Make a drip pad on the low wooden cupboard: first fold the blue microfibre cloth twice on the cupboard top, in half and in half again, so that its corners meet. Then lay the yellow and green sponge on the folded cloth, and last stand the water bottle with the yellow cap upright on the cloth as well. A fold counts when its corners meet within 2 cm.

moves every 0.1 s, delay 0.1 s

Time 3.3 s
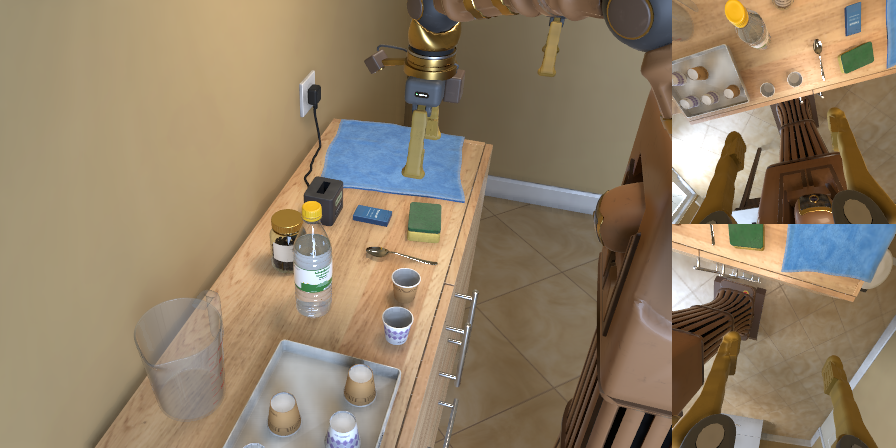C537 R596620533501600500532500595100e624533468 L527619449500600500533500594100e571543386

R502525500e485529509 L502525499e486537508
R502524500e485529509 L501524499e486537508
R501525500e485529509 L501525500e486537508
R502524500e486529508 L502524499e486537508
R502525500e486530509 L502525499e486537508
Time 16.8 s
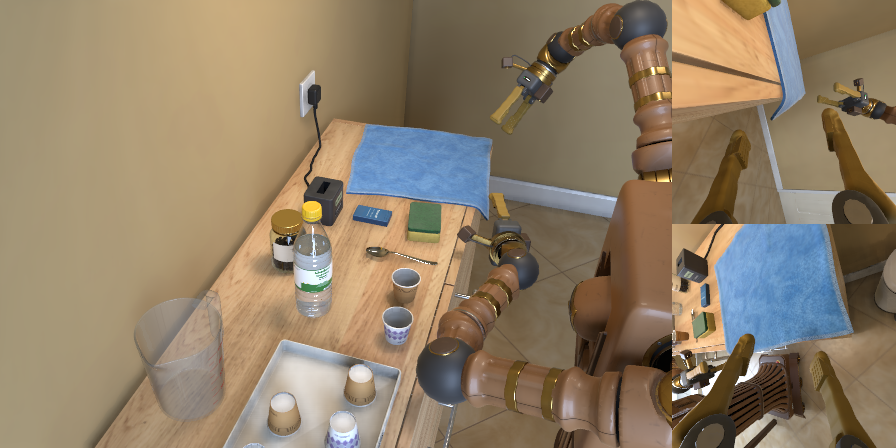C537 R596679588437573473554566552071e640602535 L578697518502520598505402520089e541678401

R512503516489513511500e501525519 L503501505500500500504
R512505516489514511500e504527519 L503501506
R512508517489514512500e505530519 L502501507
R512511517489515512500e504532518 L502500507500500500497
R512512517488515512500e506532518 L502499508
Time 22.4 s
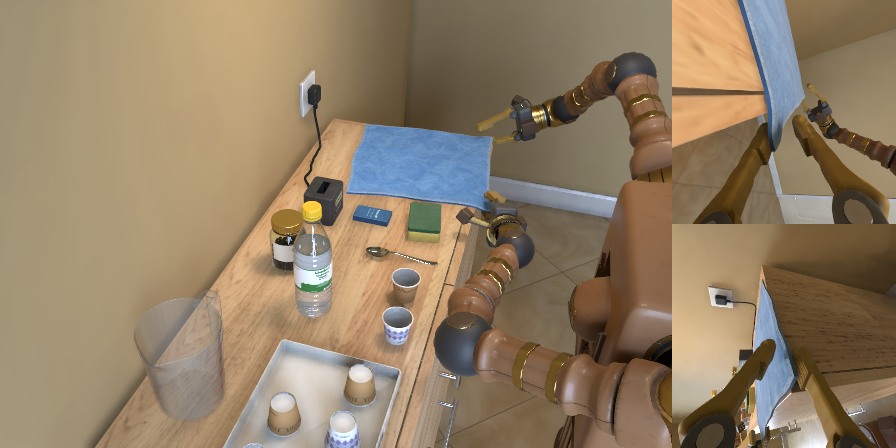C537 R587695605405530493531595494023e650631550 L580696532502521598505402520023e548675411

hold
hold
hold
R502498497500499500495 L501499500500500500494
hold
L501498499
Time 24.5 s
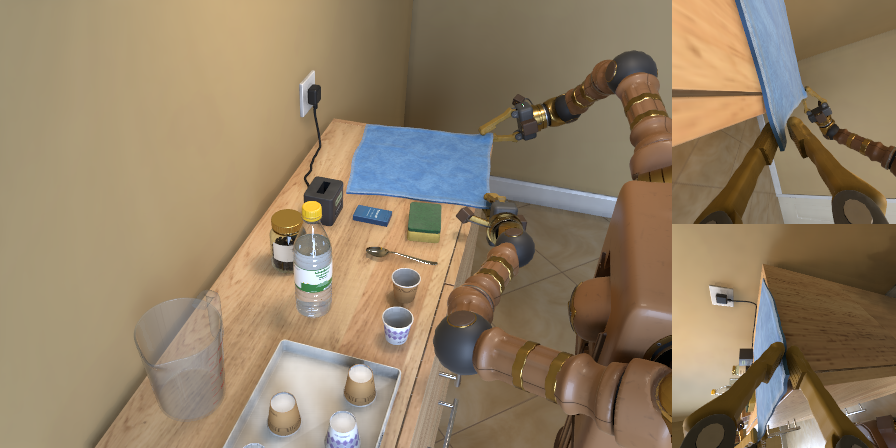C537 R588695605405530493531595495003e650630550 L580695532502521598505402520007e548675412

hold
L501500500500500500497
hold
hold
L502499499
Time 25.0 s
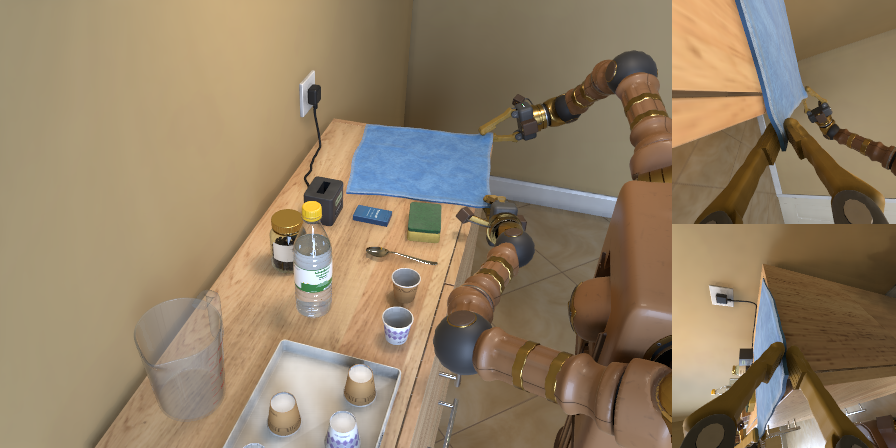C537 R588695605405530493531595495003e650630550 L580696532502521598505402520002e548675412

hold
hold
hold
hold
hold
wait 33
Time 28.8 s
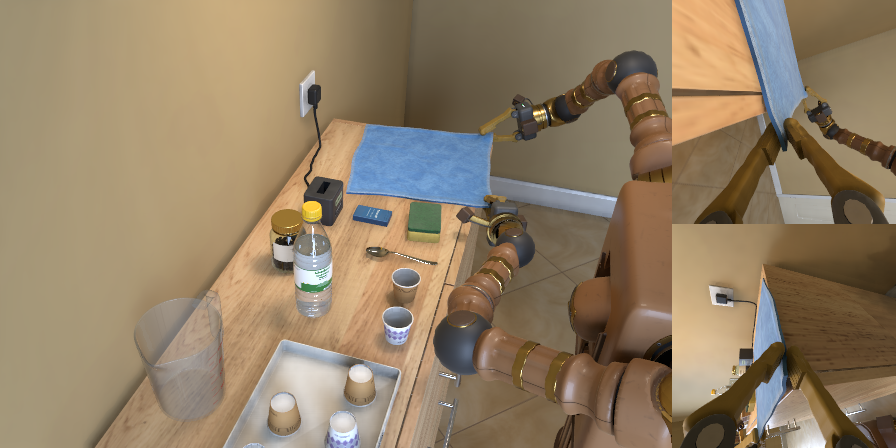C537 R588695605405530493531595495003e650630550 L580696532502521598505402520002e548675412

hold
hold
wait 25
R503495498499500499500 L501496499500500497500
R504491499499500498500 L500491499501500494500
R505486498499500496500 L500485499501500491500
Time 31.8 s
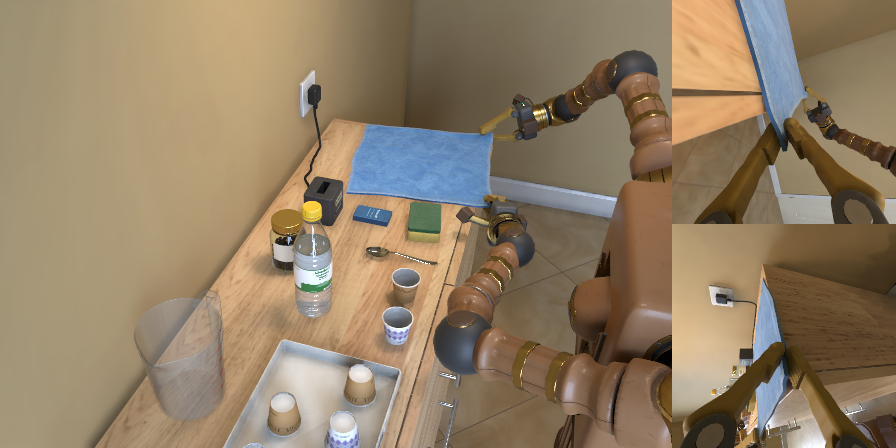C537 R588693605405532492532594494003e649629550 L580694532503520598501402520002e548675411

R506482498499500495500 L500481499501500489500
R506479497499500494500 L501478499501500487500
R505477498499500493500 L501476499501500486500
R503475498499501493500 L501474499501500486500
R502473498499501493500 L501472499501500486500
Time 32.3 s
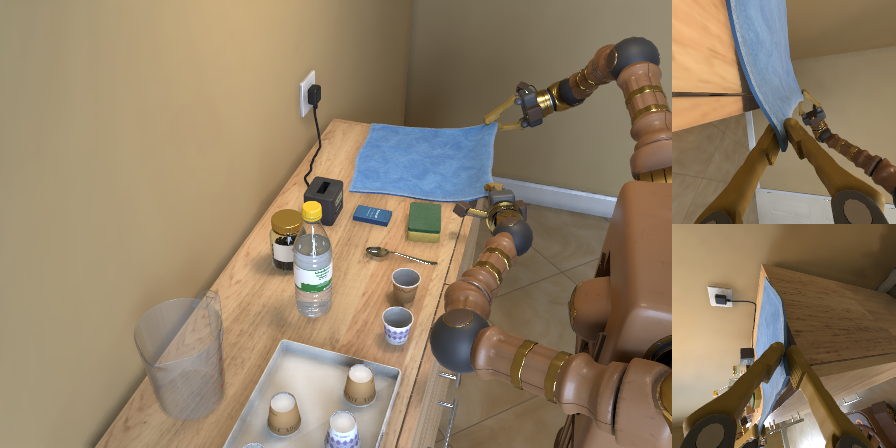C537 R590685604408540492540591493003e647620546 L580686532506518598484403519002e546672411

R502471498498501492500e478479491 L499469499501499486500
R502468498498501492500e477479490 L497466500501499485500
R501465499498502492500 L495463500501499485500
R500463499498502492500 L493460499502500485500e493485496
R501461499498502491500 L494458499502500485500e493484496
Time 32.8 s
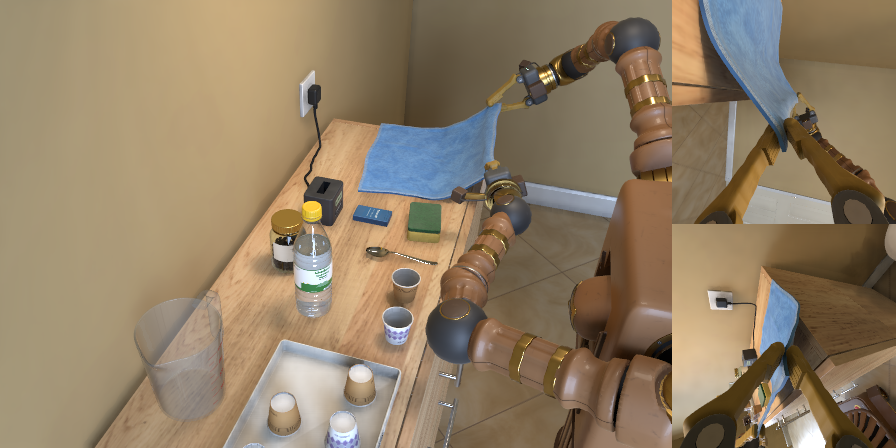C537 R590672604414550493550586489003e641608541 L578671532509515598463409517002e544666410

R501460498498502491500 L494457500502500485500e494481497
R501460497499502492500 L495457501502500486500e495478498
R501460497499502493500 L496458500501500487500e496476499
R501462497499502493500 L497460499501500489500
R501464498498502494500 L498462498501501491500
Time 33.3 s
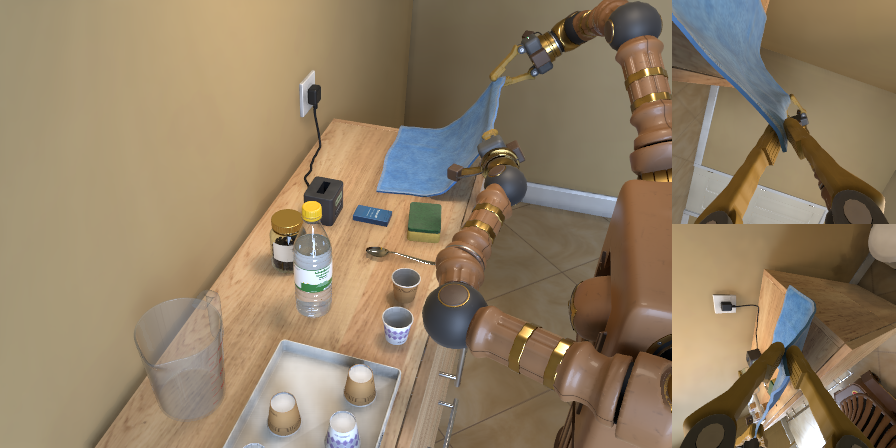C537 R590654604421561495561578485003e636599534 L575651533512511599444419516002e542657410

R502465499498502495500 L499464498500501493500
R504466499499502496500 L500466498500502494500
R505466498499502496500 L501467499499502494500
R506467497499502496500 L501468500499503495500
R506468496499502496500 L501468500498503495500
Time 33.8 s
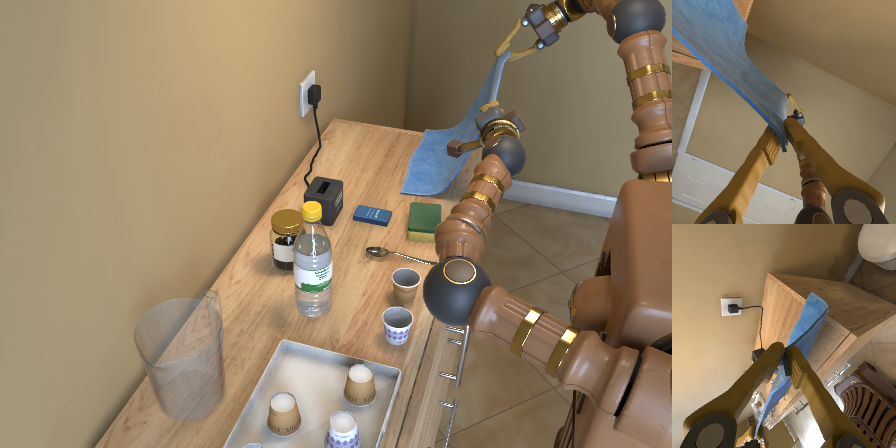C537 R591640603425566496565574481003e636595530 L574637533516511598437424518002e542643409

R507469496499502497500 L502469499498503496500
R508471497e490504501 L503471497498502496500
R507472497499501498500 L504474496498502497500e509460493
R506476498499501498500 L504477496498501497500e509465494
R504479497 L504480496499501498500e509470495
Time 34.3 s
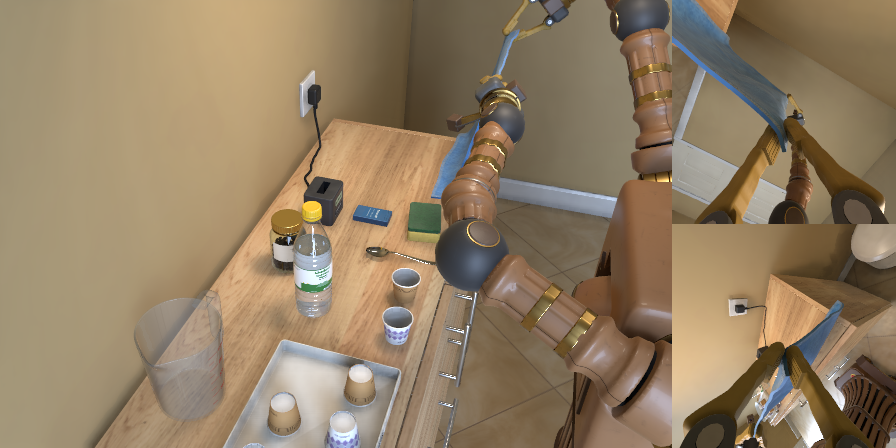C537 R594628602427568497567571479003e636594528 L573624533519512597434428522002e545626407

R504482497500501499500 L505484496499501499500e507478496
R504485498 L505487496
R503486498 L504488497
R503487498 L505488497
R503488498 L505490497
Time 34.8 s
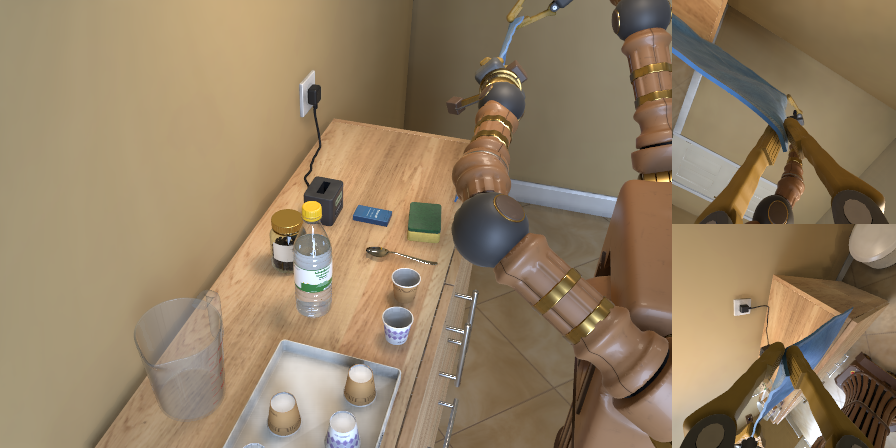C537 R595622602428569497568570478003e637594528 L573618533520513597434429523002e549617406

R502490498 L505491496
R502492498 L505494496e494512502
R502494499 L505496496e494513503
R502496499 L504498497501500500500e494514503
Le494515503
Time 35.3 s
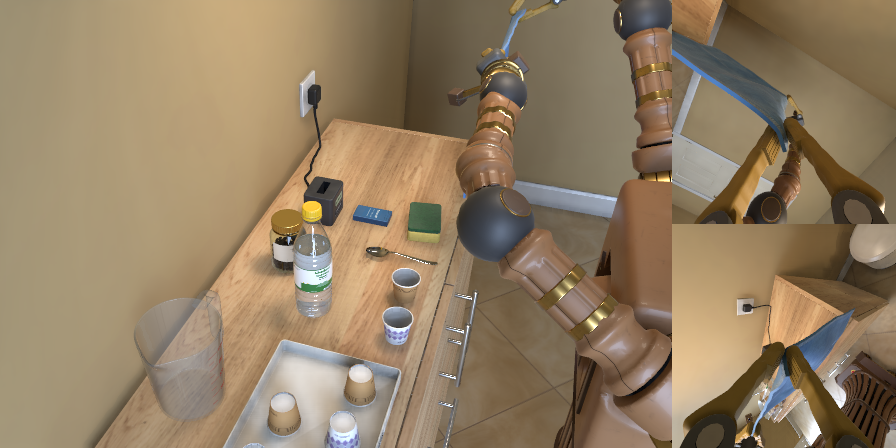C537 R595619602428569497568570478003e638594529 L573615533521513597434429523002e550615406

L504500497
L505500496500500500500
hold
hold
R501500498500501500500 L504501497
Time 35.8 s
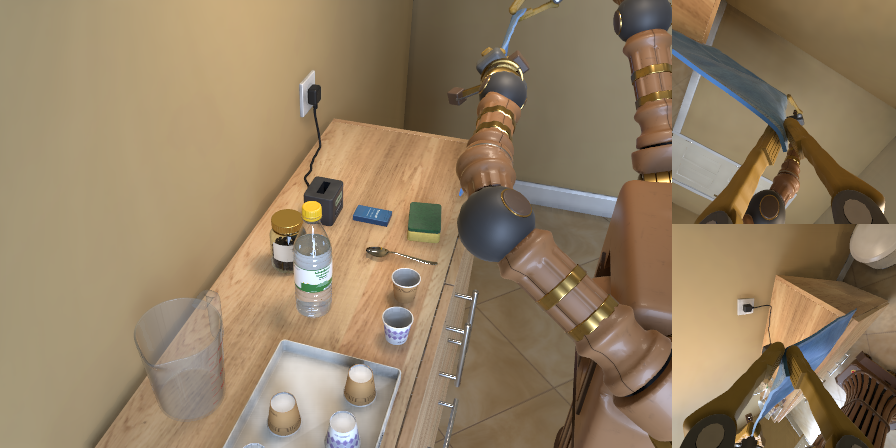C537 R595619602427569497568570478003e638594529 L573615533521513597434429524002e550616406

hold
hold
hold
hold
hold
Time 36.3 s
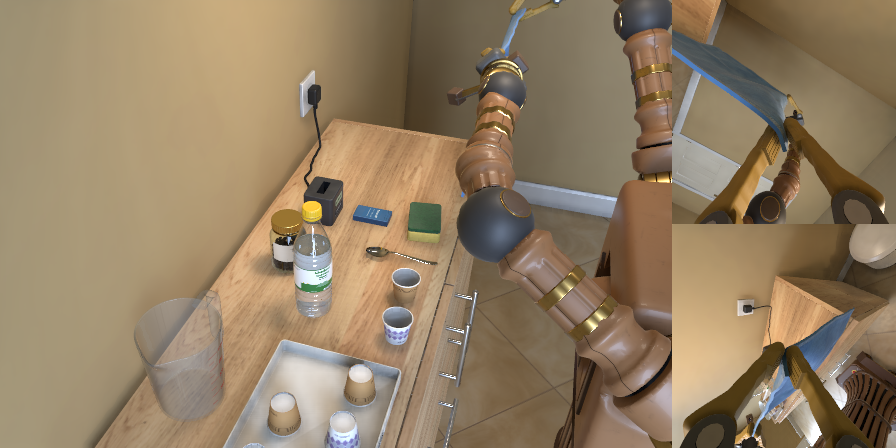C537 R595619602427569498567570478003e637594528 L573615533521513597434429524002e550616406

hold
hold
hold
hold
hold
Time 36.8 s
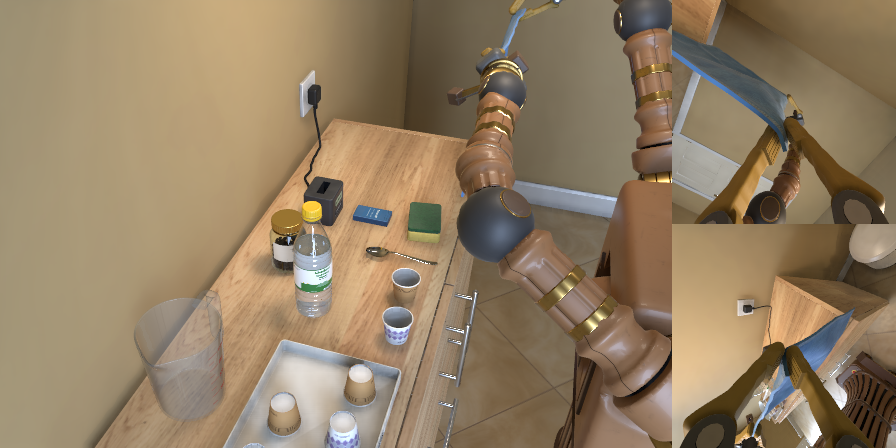C537 R595619602427569498567570478003e637594528 L573615533521513597434429524002e550616406

hold
hold
hold
hold
hold
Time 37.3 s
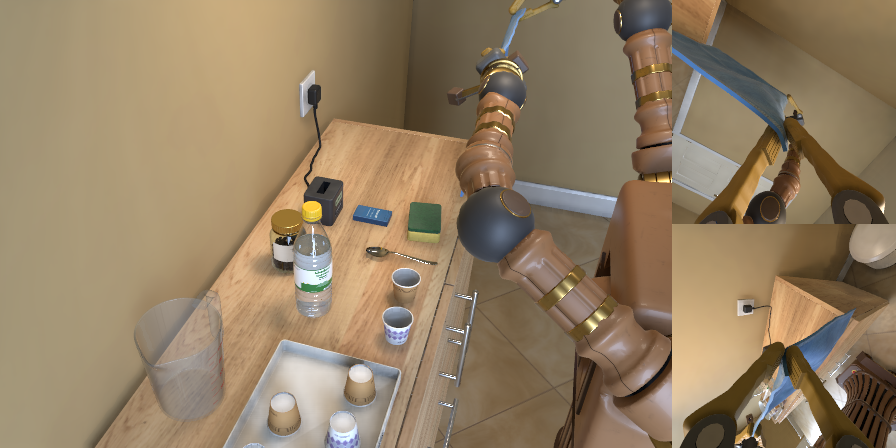C537 R595619602427569498567570478003e637594528 L573615533521513597434429524002e550616406

hold
hold
hold
hold
hold
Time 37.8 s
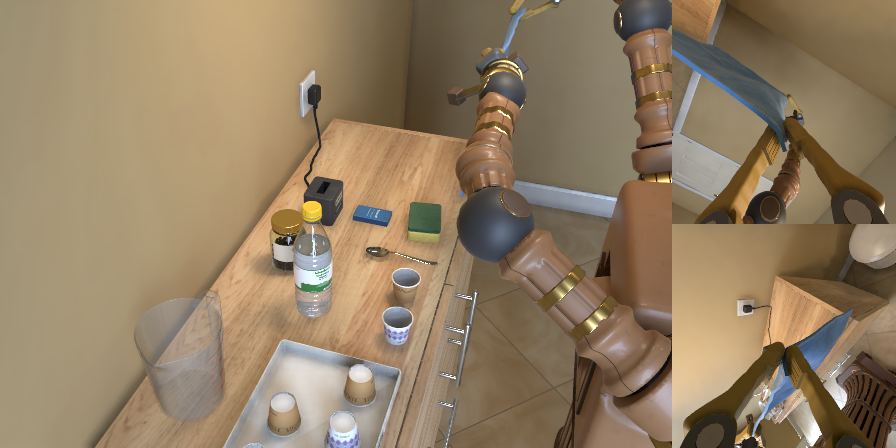C537 R595619602427569498567570478003e637594528 L573615533521513597434429524002e550616406

hold
hold
hold
hold
hold
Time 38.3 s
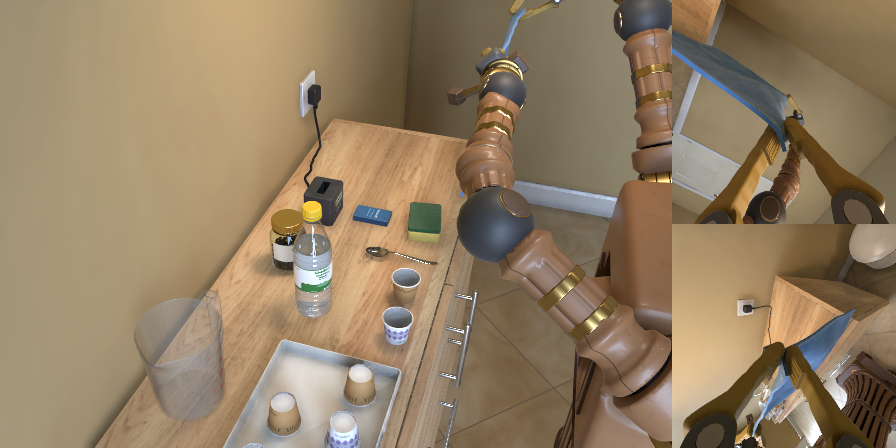C537 R595619602427569498567570478003e637594528 L573615533521513597434429524002e550616406

hold
hold
hold
hold
hold
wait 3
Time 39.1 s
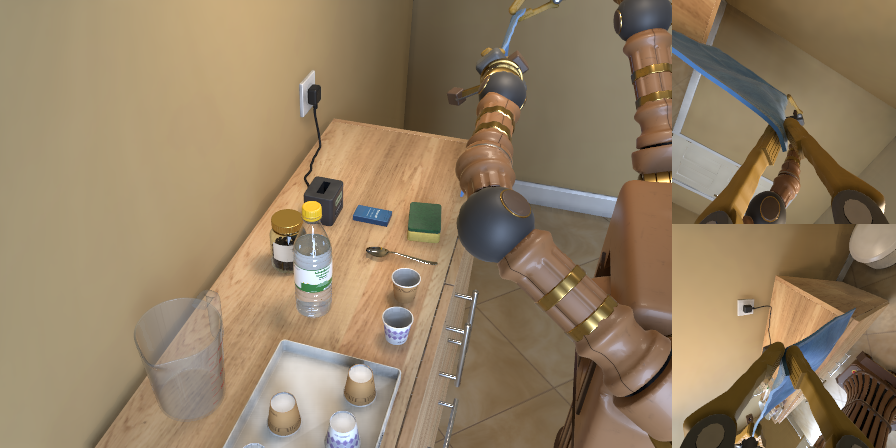C537 R595619602427569498567570478003e637594528 L573615533521513597434429524002e550616406

hold
hold
hold
hold
hold
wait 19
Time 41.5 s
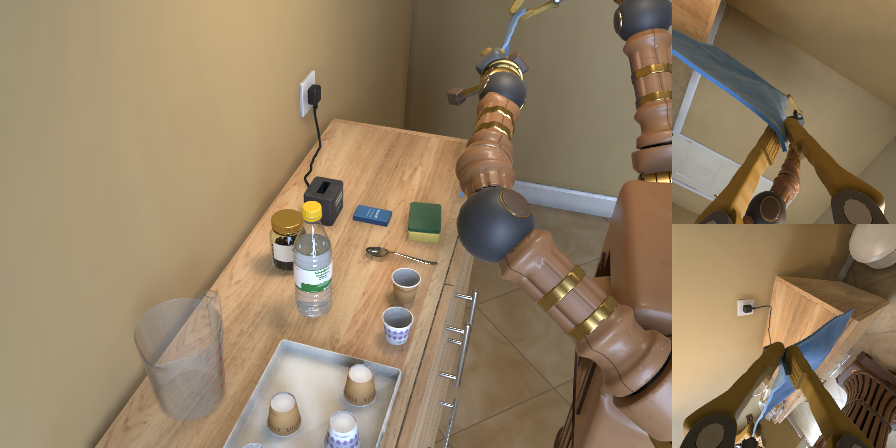C537 R595619602427569498567570478003e637594528 L573615533521513597434429524002e550616406

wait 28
R501501499 L504502496
R500503500 L503504497
R498505500 L501506497
R497507500 L500508498500499501500
R495508500 L498510498
R494509501 L498511498500499502500
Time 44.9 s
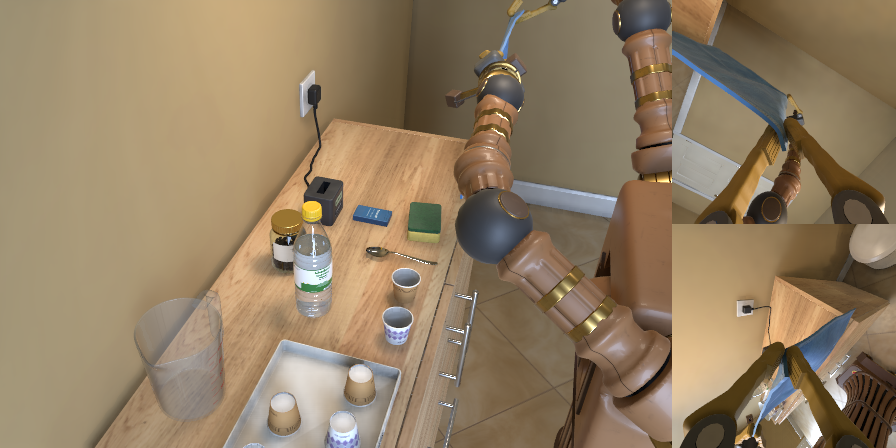C537 R593621603427569498567570478003e637594529 L572617533521513597434428523002e549617406

R493510502 L496512499500499502500
R491512502501500501500 L495512500500499502500
R489513503 L493514500500499503500
R487514504 L491515501500498503500
R485515504501500502500 L489516501500498504500
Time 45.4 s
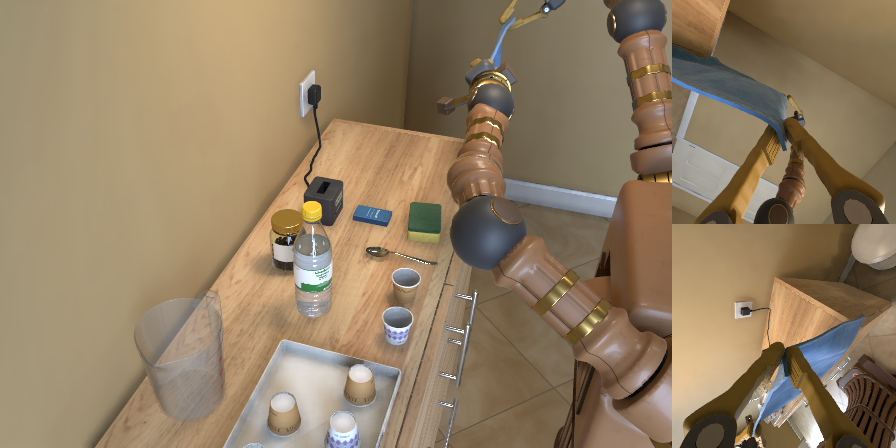C537 R589626604427568498567571478003e634596530 L568622535520513597436426523002e548621407

R484515504 L488517502500498504500
R483516504501500502500 L487518502500498504500
R483517505501500502500 L487518503500498505500
R484518505 L487518503500497505500
R485517504501500503500 L488517502500497504500
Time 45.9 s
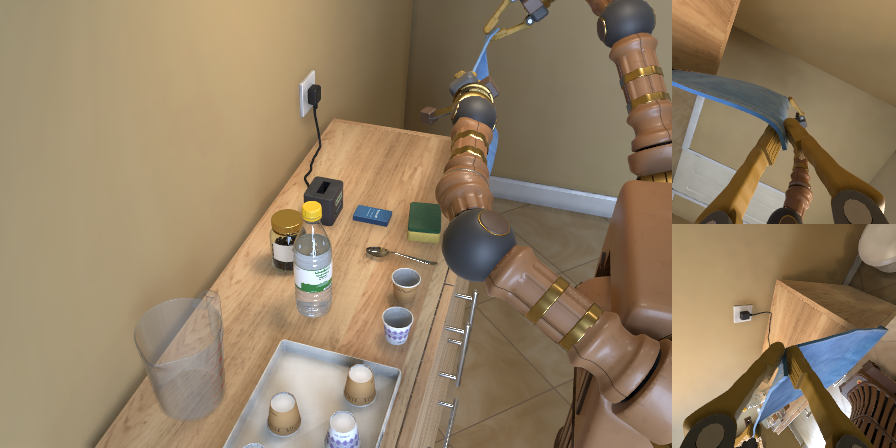C537 R581634607425566499565573479003e631599532 L560630537516515598441422522002e546628409

R486517503 L489516501500497504500
R486517504501500503500 L489516501500498504500
R486517504 L490517501500498504500
R486517504501500502500e480519510 L490518500501498504500
R486517503501500502500 L491518500501498505500
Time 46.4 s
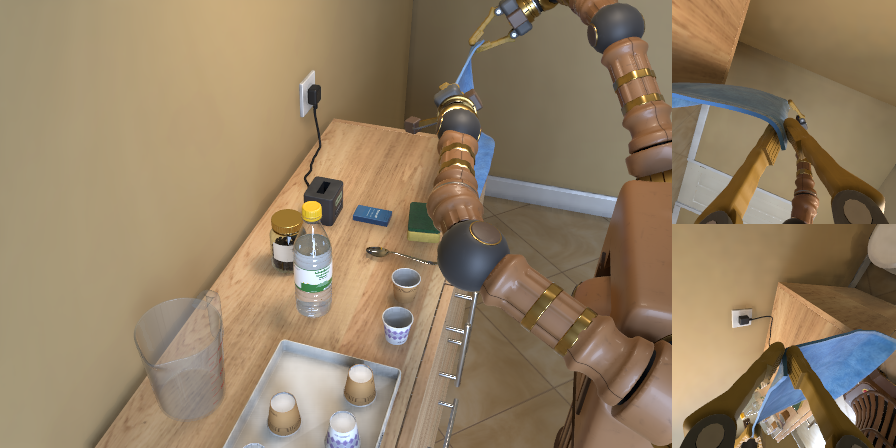C537 R575641609423564499563575480003e628602534 L553637540513516598444419520002e545633410

R486518503501501502500 L490518500501498505500
R487517503501501503500 L491517500500498504500
R489516503 L492516499500498504500
R490515502501500503500 L493515499500498504500
R491515502 L494515499
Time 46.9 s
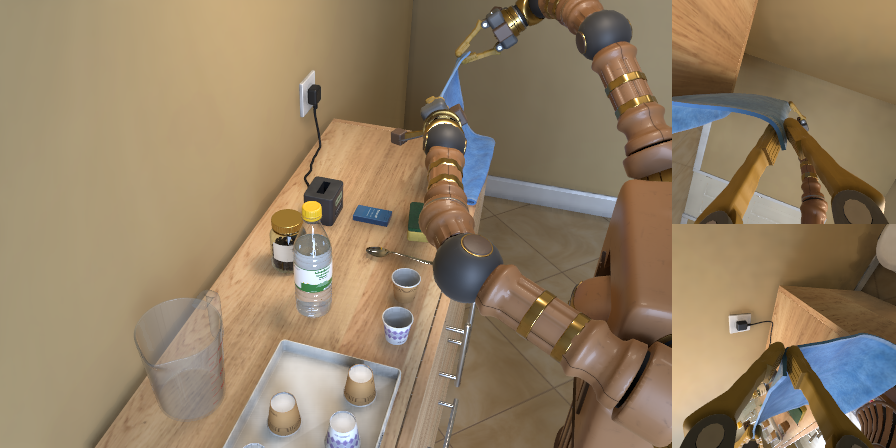C537 R568648611421561500560577480003e624606536 L547645541510516598449416519002e545640412

R492515502501500503500 L494515499501498503500
R493514502 L495514498
R493514501501500503500 L496514498501498502500
R493514501 L497514498500499502500
R493513500501500502500 L498513498500499502500
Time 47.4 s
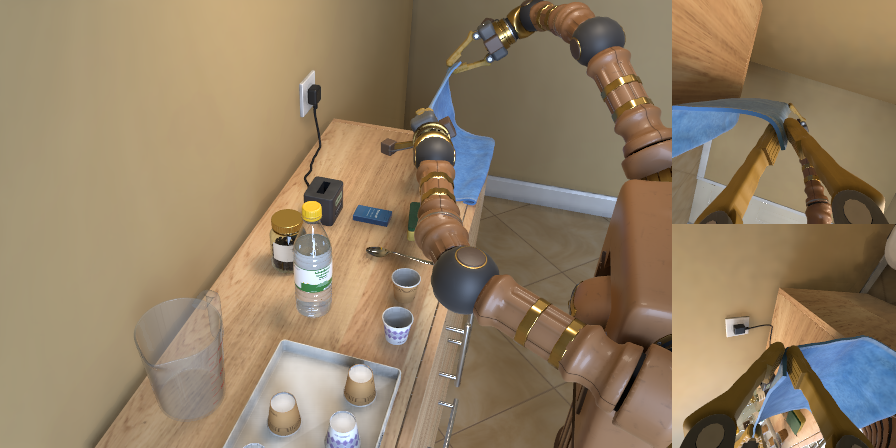C537 R564655613419558501557580481003e623609538 L543651543508515599452414517002e545646413

R494512500501500502500 L498512497500499502500
R496510500501500502500 L500509497
R498507499501500502500 L501507497
R499504499 L503503497500499501500
hold
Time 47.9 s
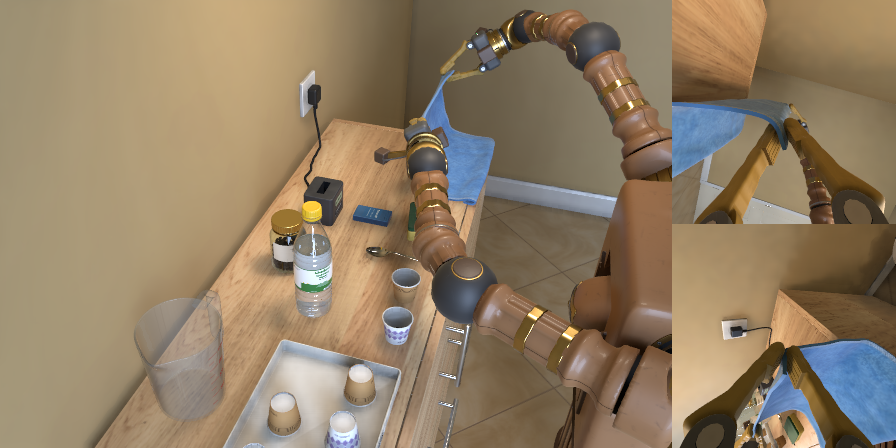C537 R561660614417556501555582482003e623612539 L540657544507515599453413517002e546651414

R501500498
hold
hold
hold
hold
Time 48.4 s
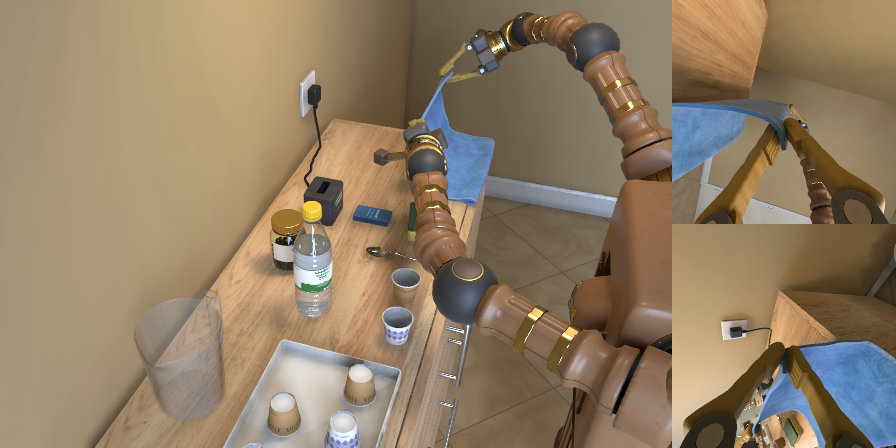C537 R561660614417556501555582482003e623612540 L540657544507515599453413517002e546651414

hold
hold
hold
hold
hold
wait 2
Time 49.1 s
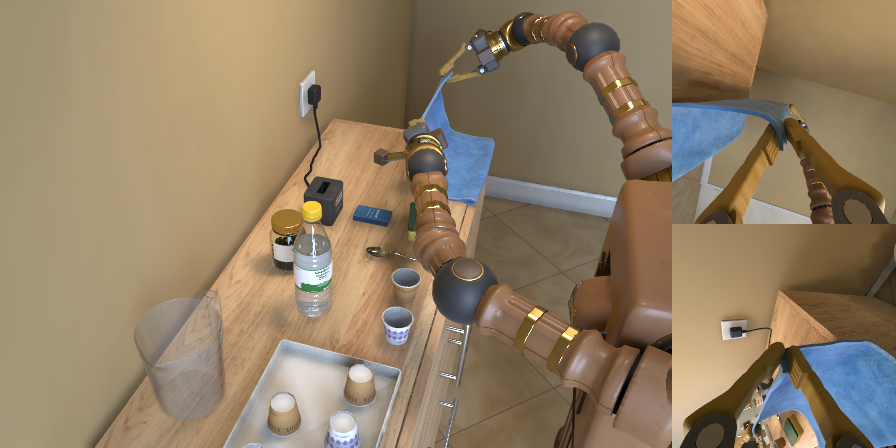C537 R561660614417556501555582482003e623612539 L540657544507515599453413517002e546651414

hold
hold
hold
hold
hold
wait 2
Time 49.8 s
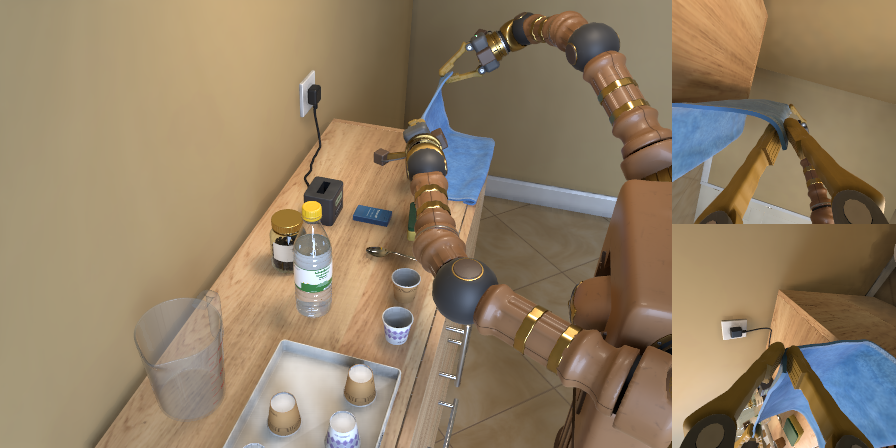C537 R561660614417556501555582482003e623612539 L540657544507515599453413517002e546651414

hold
hold
hold
hold
hold
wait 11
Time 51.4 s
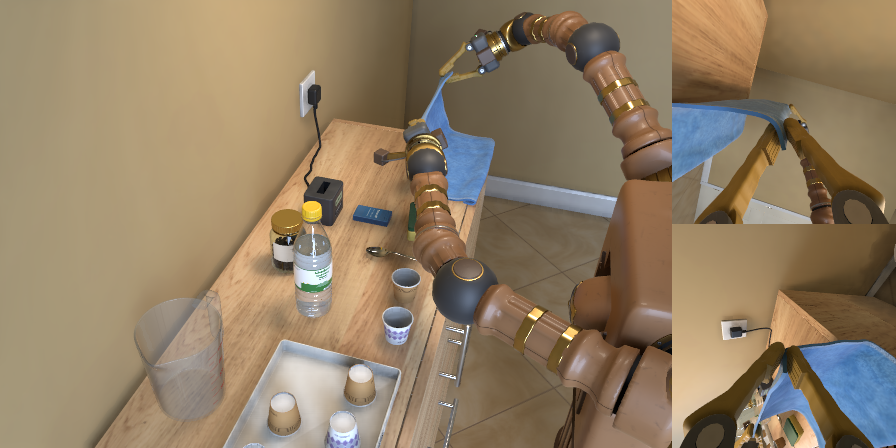C537 R561660614417556501555582482003e623612539 L540657544507515599453413517002e546651414

hold
hold
hold
hold
hold
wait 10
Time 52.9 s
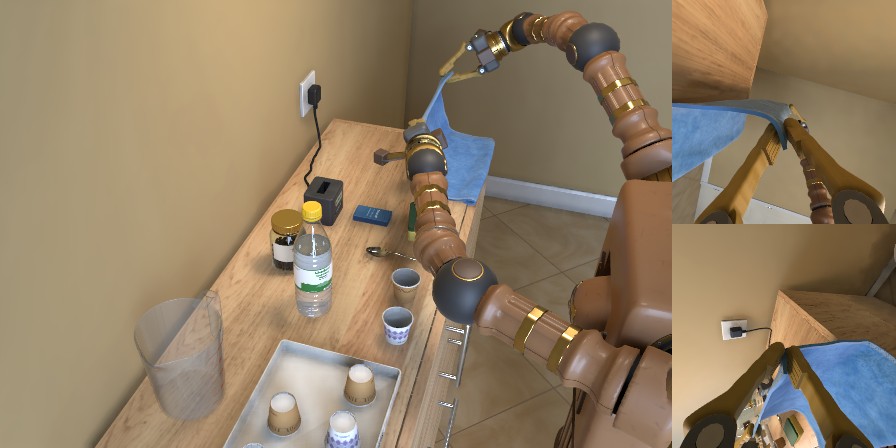C537 R561660614417556501555582482003e623612539 L540657544507515599453413517002e546651414

hold
hold
hold
hold
hold
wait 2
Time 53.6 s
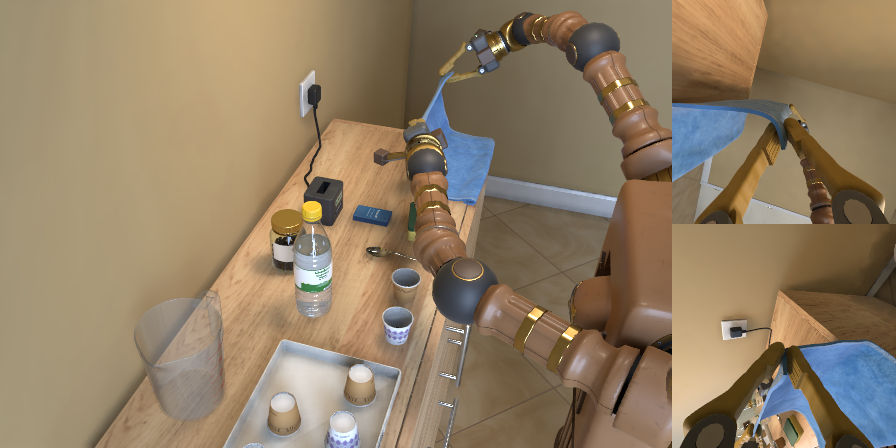C537 R561660614417556501555582482003e623612539 L540657544507515599453413517002e546651414

hold
hold
hold
hold
hold
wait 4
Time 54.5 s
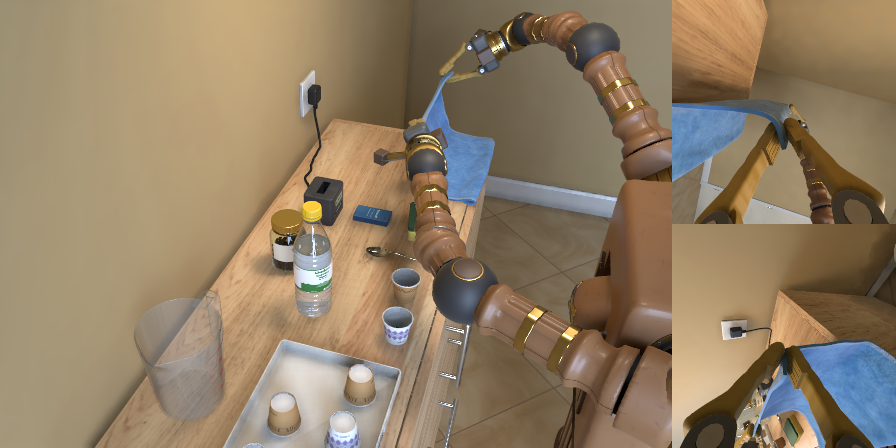C537 R561660614417556501555582482003e623612539 L540657544507515599453413517002e546651414

hold
hold
hold
hold
hold
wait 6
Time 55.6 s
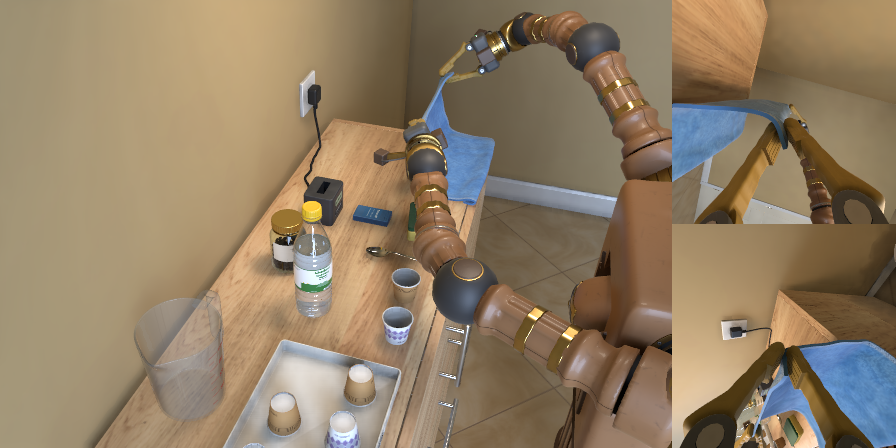C537 R561660614417556501555582482003e623612539 L540657544507515599453413517002e546651414

hold
hold
hold
hold
hold
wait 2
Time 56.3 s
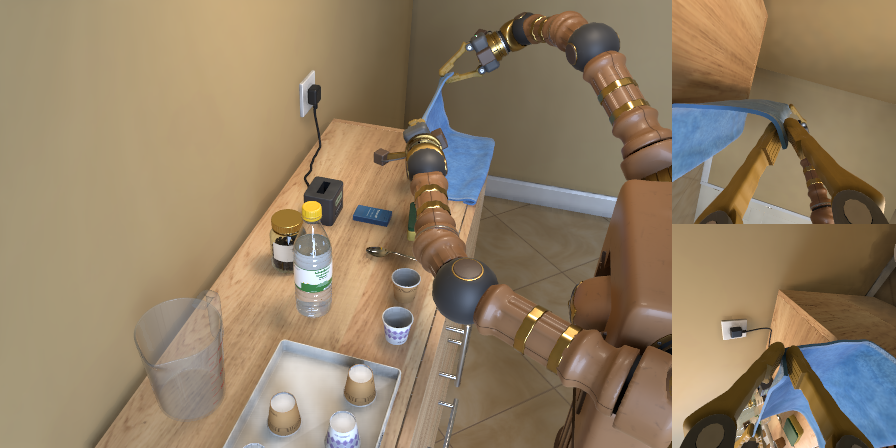C537 R561660614417556501555582482003e623612539 L540657544507515599453413517002e546651414

hold
hold
hold
hold
hold
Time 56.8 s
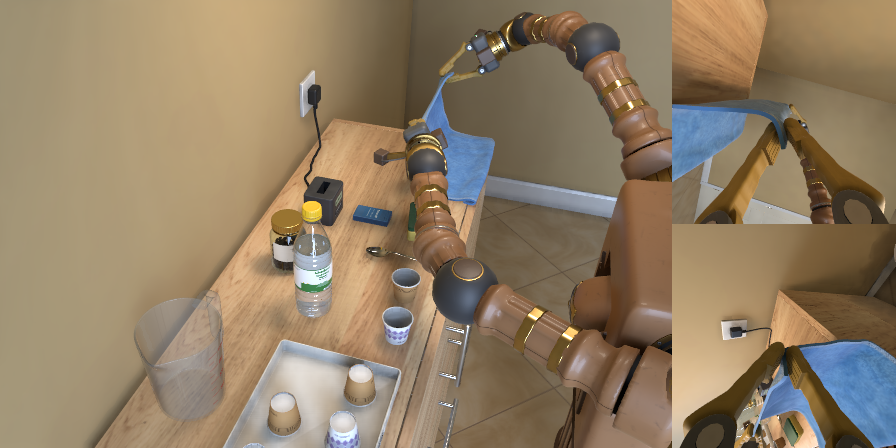C537 R561660614417556501555582482003e623612539 L540657544507515599453413517002e546651414

hold
hold
hold
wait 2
R504496497 L507495494500500500500
R507493497500500499500 L510492493500500499500
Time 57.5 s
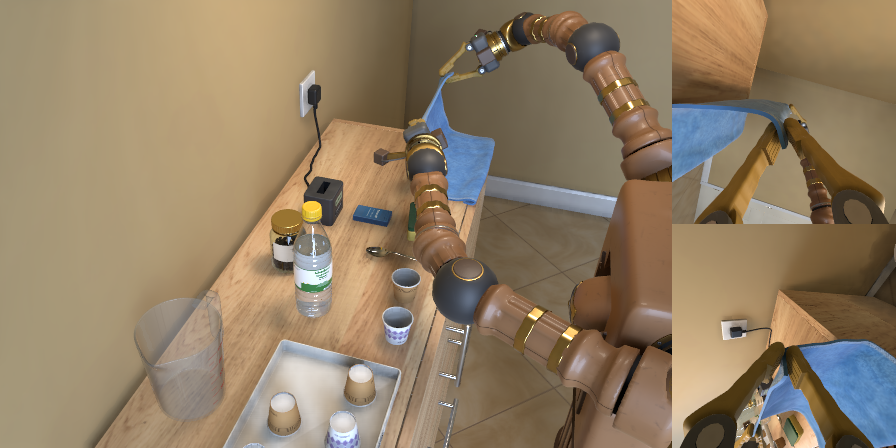C537 R561660614417556501555582482003e623612539 L540657544507515599453413517002e546651414

R510488495499500498500 L513488492500500498500
R512485494499500497500 L516485491500501498500
R514483493499500497500 L518482491500501497500
R516481493499500497500 L520480491500501497500
R518480493499500497500e493498496 L521479490499501496500
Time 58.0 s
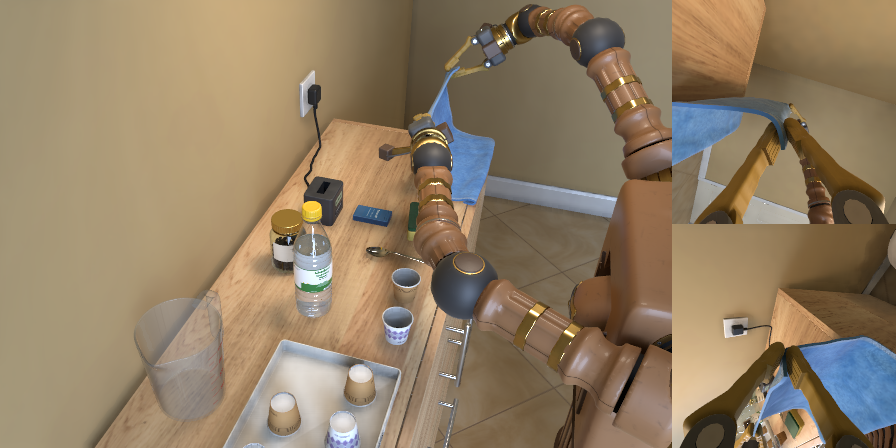C537 R565655612419558500557580481003e625607537 L544652543509515598451415518002e545645413

R519479492499500497500 L523479489499502496500
R519478492499500497500 L523479488499502496500
R518478492499500497500 L524479488500502496500
R519477493499500497500 L525478489500502496500
R520477492499500497500 L525478489500501496500
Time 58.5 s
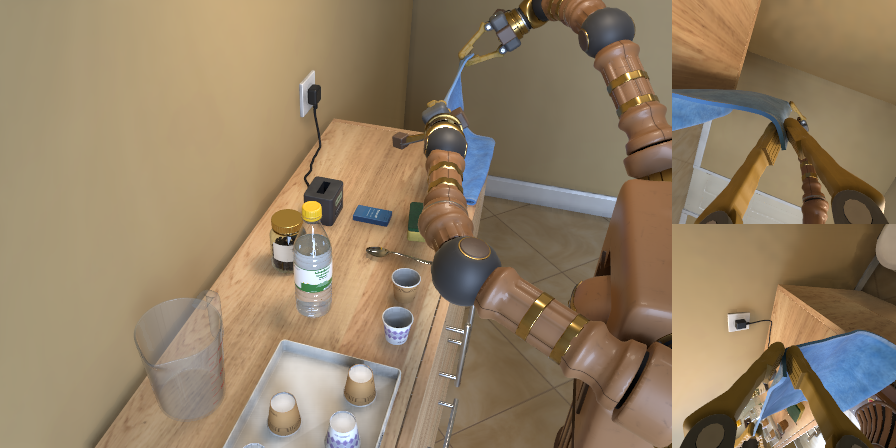C537 R573646610421562500561577480003e627602534 L551643540513516598446418520002e544637410

R521476491499500497500 L525476488500501495500
R522475490 L526475488500502495500
R523475490500500498500 L527474487501502495500e499491495
R524475490499500498500 L528475487501502495500
R525475490499500497500 L529475487501502496500
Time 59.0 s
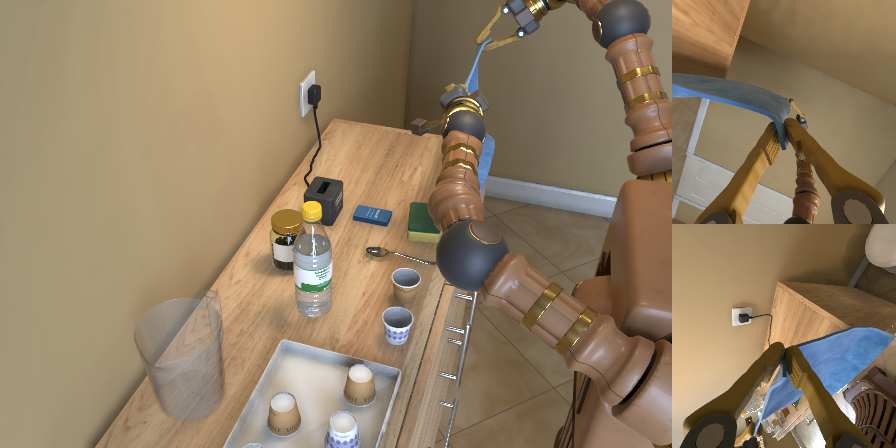C537 R582635606424565499563574479003e631597530 L561631537517514598440423522002e546626408

R526476490 L529477487500502495500
R525478491499500497500 L529479487500502495500
R524480491 L529482487500502495500
R523483491499499498500 L529485488501502495500
R522486490499499498500 L528488489501502495500e496503498
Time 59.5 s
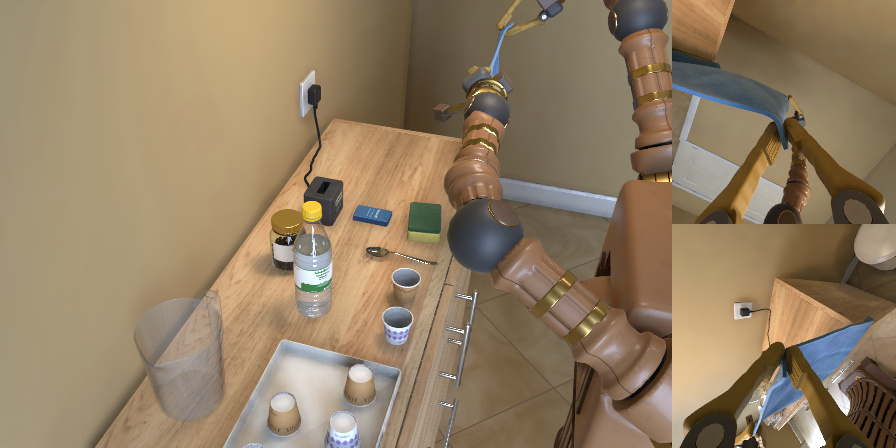C537 R592626603426567499566572478003e636593527 L570623533521513597436427524002e548618405

R523489491499500497500e495500500 L528492489501502495500e494508498
R523492491499500497500e495500499 L528496488501502495500e493512499
R524494490499500497500e496501499 L527499488501502495500e492515500
R525495490e498500499 L528499489501502495500e492516501
R524495490500500497500 L527499490501502495500
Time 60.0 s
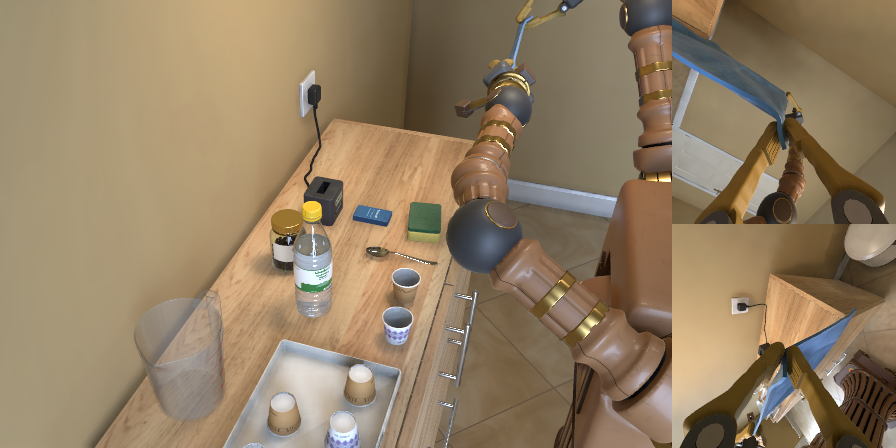C537 R602622599429570497568569477003e639590525 L580619530524509597431432524002e546622406

R522496491 L524499491501502495500
R517497493499500498500 L519499492501502496500
R514498495 L515500493
R509501497 L511503495
R506505498500499499500 L508506496
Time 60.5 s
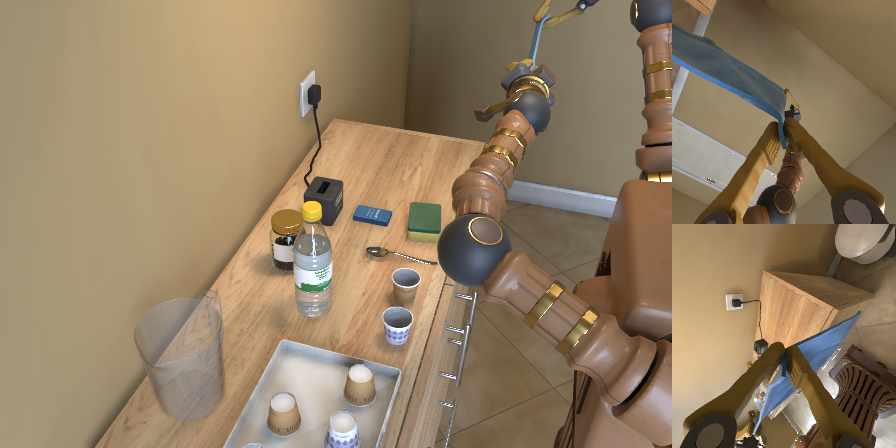C537 R609621596430571497570567476003e642589523 L586618527527507596428435525002e545628407

R503510498 L505511497
R502515498 L504516498
R502519498 L504520498
R502521499e481505504 L504522497
R502522499e477507506 L504522497500500500500
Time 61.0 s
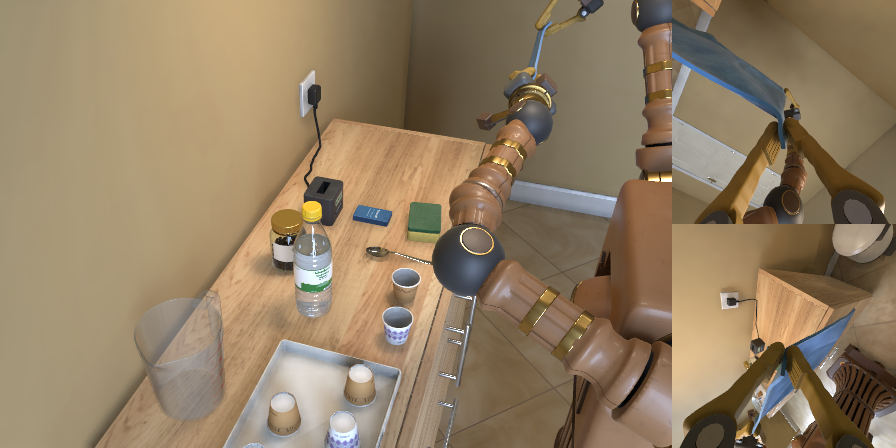C537 R609628596431572496571567477003e641588523 L587624527527507596428435525002e543634408

R502521500e478508507 L503522498
R502518500e483508506 L503519498
R503514499e486507505 L503516499
R503509499
hold
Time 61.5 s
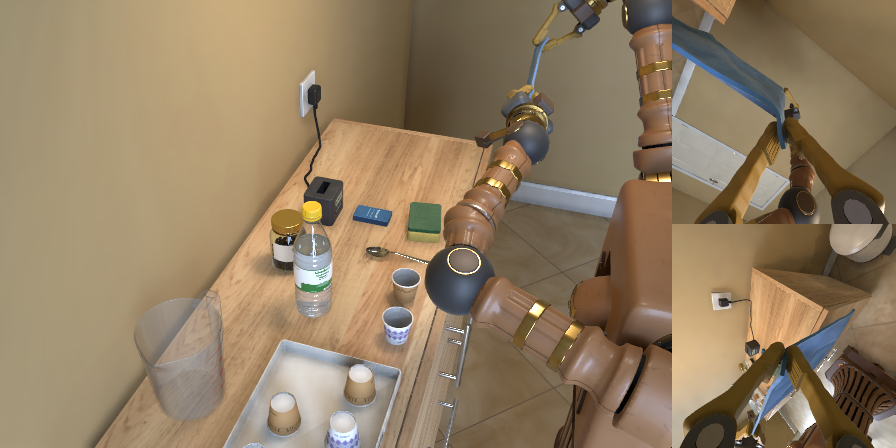C537 R610636596431572496571567477003e637590524 L587631527527506596428435524002e542642408

L503502498
hold
hold
hold
hold
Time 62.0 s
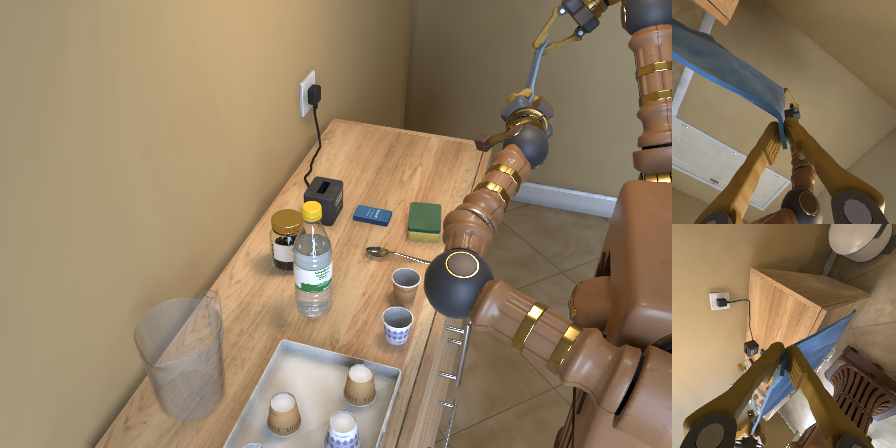C537 R610636596431572496571567477003e637590524 L587632527527506596428435524002e542642408

hold
R501499500
hold
L503501498
hold
